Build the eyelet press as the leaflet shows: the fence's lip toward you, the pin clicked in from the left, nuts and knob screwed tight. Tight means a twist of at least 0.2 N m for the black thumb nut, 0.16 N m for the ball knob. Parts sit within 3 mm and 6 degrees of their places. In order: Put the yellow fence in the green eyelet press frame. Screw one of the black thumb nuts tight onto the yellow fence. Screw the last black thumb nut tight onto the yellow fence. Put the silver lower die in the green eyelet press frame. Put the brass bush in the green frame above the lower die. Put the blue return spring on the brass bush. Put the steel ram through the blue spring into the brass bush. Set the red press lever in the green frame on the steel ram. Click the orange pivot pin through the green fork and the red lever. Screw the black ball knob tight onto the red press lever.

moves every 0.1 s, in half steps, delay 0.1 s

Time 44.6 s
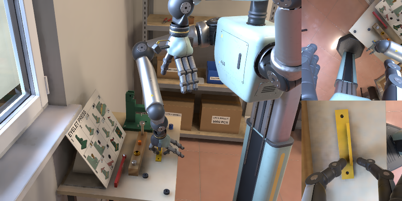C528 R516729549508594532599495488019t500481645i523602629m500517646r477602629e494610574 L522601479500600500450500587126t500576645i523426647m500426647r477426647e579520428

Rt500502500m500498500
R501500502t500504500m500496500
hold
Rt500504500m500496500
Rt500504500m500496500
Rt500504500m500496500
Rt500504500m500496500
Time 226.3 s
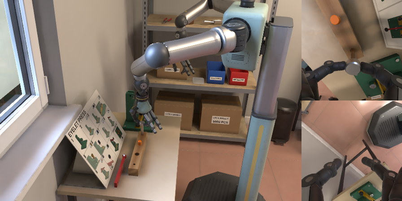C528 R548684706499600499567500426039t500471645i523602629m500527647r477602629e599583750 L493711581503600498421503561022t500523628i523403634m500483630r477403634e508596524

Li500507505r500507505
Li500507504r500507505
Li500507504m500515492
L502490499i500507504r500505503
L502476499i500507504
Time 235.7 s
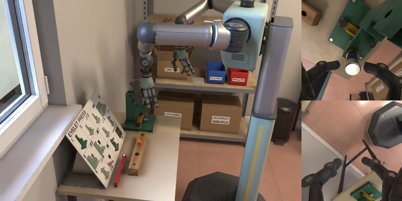C528 R548684706499600499567500426039t500471645i523602629m500527647r477602629e599583750 L498697623502600500462501593041t500531629i523398630m500471630r477401633e500585560

hold
Lr500496496
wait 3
Lt500501502i500502501m500498502r500497497
Lt500509510i500508507m500489510r500503503
Lt500525517i500518513m500472517r500514509
Lt500539515i500524515m500466514r500521512
Li500521512m500470507r500519510
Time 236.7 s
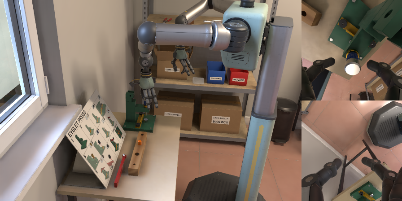C528 R548684706499600499567500426039t500471645i523602629m500527647r477602629e599583750 L498697623502600500462501593086t500550644i523412640m500447646r477413641e500585560

Lt500520502i500514507r500513506
Lt500512498m500491500
Lm500494499
hold
L496488495t500496499i500504500m500504499r500504500
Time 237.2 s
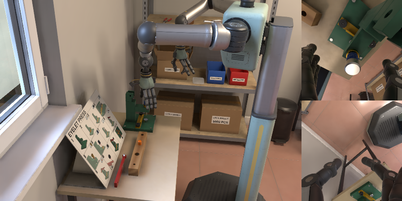C528 R548684706499600499567500426039t500471645i523602629m500527647r477602629e599583750 L498697623502600500462501593126t500574645i523425647m500427647r477426647e500585560

L486472487t500491500i500508500m500508500r500507500e502478491
L473452479t500488500i500510500m500511500r500510500e503464480
L460432468499500498500t500490500i500511500m500511500r500510500
L452418462t500492500i500511500m500511500r500511500
L452416462t500494500i500511500m500511500r500511500
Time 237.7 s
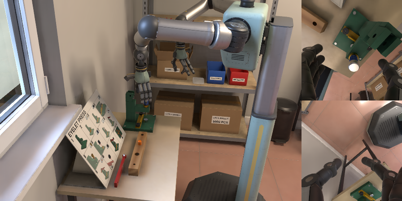C528 R548684706499600499567500426039t500471645i523602629m500527647r477602629e599583750 L489683617503600500462502593102t500561646i523439647m500441647r477439647e501575553

L452418464500490500500t500495500i500510500m500512500r500511500
L457428466500472500500t500495500i500511500m500512500r500511500
L466444468498454501500t500494500i500511500m500512500r500511500
L476462465498442501500t500493499i500511500m500511500r500511500
L482480459499436502500t500491499i500511500m500511500r500511500e506498471
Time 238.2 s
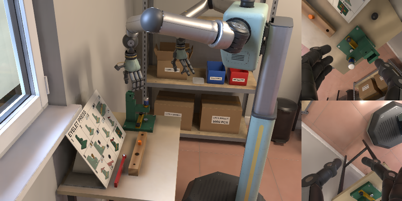C528 R548684706499600499567500426039t500471645i523602629m500527647r477602629e599583750 L477665608503600500435502576078t500554646i523455647m500458647r477455647e504568544

L486492450499434502500t500491500i500511500m500512500r500511500e507502467
L489498445500434500500t500490500i500512500m500512500r500512500e509498466
L489498445500436500500t500490500i500512500m500512500r500512500e511494466
L489498447500436500500t500490500i500512500m500512500r500512500e511500466
L489500447500436500500t500490500i500512500m500505500r500511500
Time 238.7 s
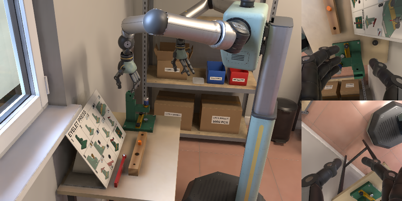C528 R548684706499600499567500426039t500471645i523602629m500527647r477602629e599583750 L473665594502600501403501523049t500542645i523471647m500475647r477472647e507568532

L489498447499436502500t500489500i500506500m500505500r500506500
L489498447499436502500t500488500i500505500r500505500
L489498447500436500500t500488500
L489500445500434500500t500498499i500502499r500503499
L489500447501434502500t500494498i500504499m500504499r500504499e514496475
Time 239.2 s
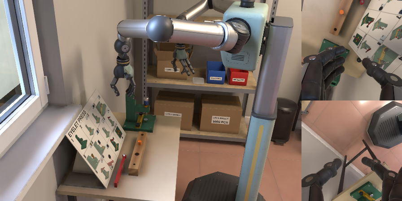C528 R548684706499600499567500426039t500471645i523602629m500527647r477602629e599583750 L469665579500600501408500461031t500528645i523479647m500479647r477479647e511572521

L489498447500436500500t500497500i500500499m500501500r500500499e513490480
L489496447500436500500t500495500i500499500m500499500r500499500e512500478
L489498447501434502500m500498500e512510476
L489498447501434502500i500501500m500501500r500501500e512508478
L489498447500436500500t500493498i500504499m500504499r500504499
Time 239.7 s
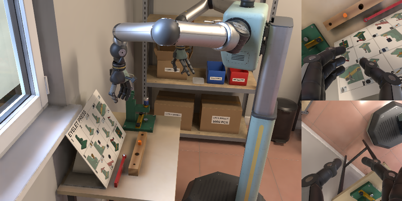C528 R548684706499600499567500426039t500471645i523602629m500527647r477602629e599583750 L465665564499600500448500414026t500524645i523480646m500480647r477480646e516571513

L492502448500436500500t500499500i500499500m500501500r500499500
L494508450501436502500t500499500i500499500m500499500r500499500
L496516455501436502500
L499524461502434501500
L504534463502434501500
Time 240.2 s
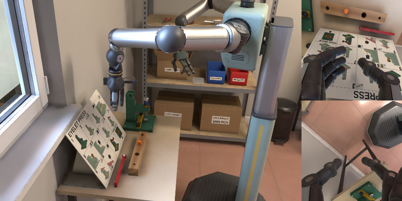C528 R548684705499600499567500426039t500471645i523602629m500527647r477602629e599583750 L463668551498600500508500400024t500522644i523480646m500480646r477480646e520577506

L507538467502436501500m500499500
L507542467502434501500e510518485
L508542469502436501500e509516487
L508540469502436501500e507520490
L508542469502434501500e509526487
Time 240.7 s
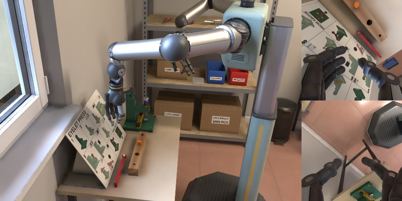C528 R548684705499600499567500426039t500471645i523602629m500527647r477602629e599583750 L464680542497600501565502424024t500522645i523480646m500479646r477480646e523582502

L507542467502434501500
L509546464502436501500
L507552460502440501500
L509564452502444501500
L511574445502456501500
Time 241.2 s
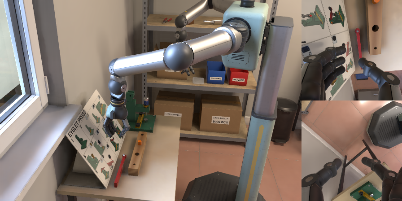C528 R548684705499600499567500426039t500471645i523602629m500527647r477602629e599583750 L466695532496600500596504474025t500522645i523480646m500479646r477480646e526589498

L512580440502474501500
L512582438501488502500
L512580438
L510568449e494522508
L509550464e489514512
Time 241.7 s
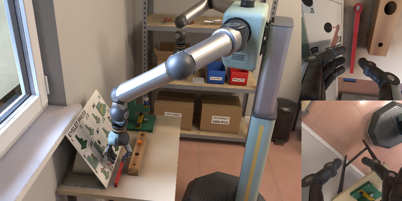C528 R548684705499600499567500426039t500471645i523602629m500527647r477602629e599584750 L468717515496600501599504486025t500522645i523480646m500479646r477480646e527597498

L505528480e494512508
hold
hold
L502496499
hold
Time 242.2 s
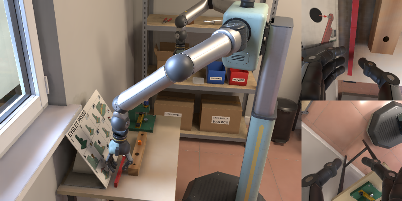C528 R548684705499600499567500426039t500471645i523602629m500527647r477602629e599583750 L469721512495600501599505486025t500522645i523480646m500479646r477480646e526598498

L501504502
L499514504
L500522506
L501526504
L501526502
